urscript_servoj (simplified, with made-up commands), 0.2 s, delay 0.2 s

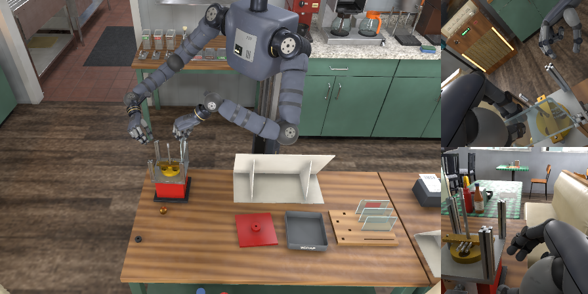R joints 29 31 -33 62 109 -56 -46, 561 -157 999, -18 65 -74, 79 54 28, 41, tips 15 19 124, 24 75 125, 6 75 125, -10 40 66, -21 39 60. L joints 31 28 -43 113 34 -71 14, 510 52 1107, 10 -7 -99, -77 63 -12, 0, tips 15 -40 124, 23 -52 126, 7 -53 125, -10 -43 56, -22 -42 51. Torso joints 928. Base. Camera 1126 972 2000, -51 -56 -65, -75 66 1
right: servoj([0.5038, 0.5460, -0.5771, 1.0878, 1.9027, -0.9816, -0.8013])
right: rq_move(146)
right: set_thumb([0.015, 0.019, 0.124])
right: set_index([0.024, 0.075, 0.125])
right: set_middle([0.006, 0.075, 0.125])
right: set_ring([-0.010, 0.040, 0.066])
right: set_little([-0.021, 0.039, 0.060])
left: servoj([0.5431, 0.4912, -0.7555, 1.9769, 0.5910, -1.2307, 0.2410])
left: rq_move(255)
left: set_thumb([0.015, -0.040, 0.124])
left: set_index([0.023, -0.052, 0.126])
left: set_middle([0.007, -0.053, 0.125])
left: set_ring([-0.010, -0.043, 0.056])
left: set_little([-0.022, -0.042, 0.051])
set_torso([0.928])
set_base([0.000, 0.000, 0.0000])

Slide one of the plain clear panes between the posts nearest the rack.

right: set_thumb([0.015, 0.018, 0.124])
left: servoj([0.5084, 0.4915, -0.7658, 1.9463, 0.5692, -1.1734, 0.2286])
left: set_thumb([0.018, -0.061, 0.115])
left: set_index([0.020, -0.039, 0.120])
left: set_middle([0.006, -0.046, 0.122])
left: set_ring([-0.011, -0.043, 0.056])
left: set_little([-0.021, -0.042, 0.051])
set_base([0.000, 0.000, 0.0001])
